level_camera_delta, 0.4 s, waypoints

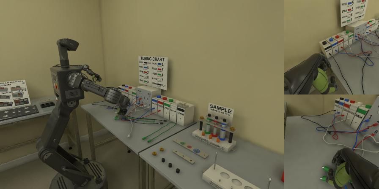R -227 580 1276, -45 89 -5, 15 14 98, 9, tips 17 30 105, 18 64 107, 6 43 74, -10 40 66, -21 39 59. L -524 376 1775, 18 90 -40, -92 0 -40, 17, tips 17 -24 106, 17 -69 108, 6 -44 74, -10 -40 66, -22 -39 59. Base. Camera 1445, 0 28 96, 100 1 0

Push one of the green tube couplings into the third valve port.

R492514498500500500502t500498501i500501501m500500500r500500500l500500501 L500499500500500500499t500500500i499500500m500500500r500500500l500500500 B500500500
